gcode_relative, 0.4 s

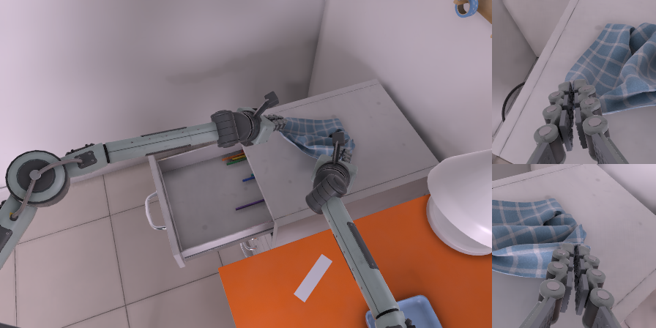R 844 -198 209, 82 1 -57, 1 -100 0, 3. L 871 -22 211, 74 -22 -63, -28 -96 0, 2. Camera 296 -208 962, 48 24 -85, 43 -90 -1

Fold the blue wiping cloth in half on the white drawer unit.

T1 G91 G1 X53.2 Y37.6 Z60.2 A0.4 B-10.8 C1.7 S5.5
T2 G91 G1 X-2.7 Y29.5 Z62.4 A0.1 B0.3 C0.7 S4.2
